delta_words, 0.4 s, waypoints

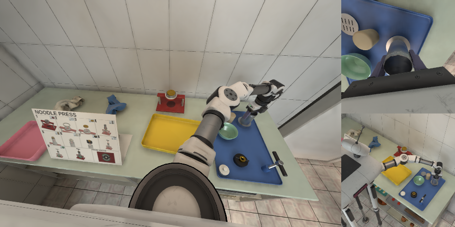R 512 578 461, 0 100 0, 95 0 32, 59. Base. Camera 1473, 0 77 64, 100 0 0

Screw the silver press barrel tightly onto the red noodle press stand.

R right 1 up 31 close 6 B499500500
